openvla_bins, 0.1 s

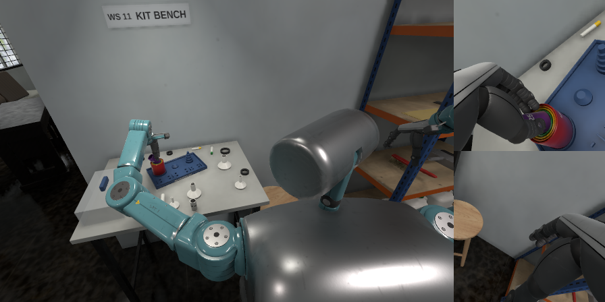R 586 6 682, 4 84 53, -7 -53 85, 96, tips 15 -12 123, 21 106 124, 4 106 125. L -326 26 944, 7 84 54, 32 49 -81, 16, tips 16 -31 123, 21 -60 125, 4 -65 124. Base. Camera 616, -4 -84 -53

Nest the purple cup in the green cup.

128 128 128 128 128 128 255 128 128 128 128 128 128 128 128 128 127 130 129 128 128 128 38 128 129 127 128 128 128 128 128 128 128 128 128
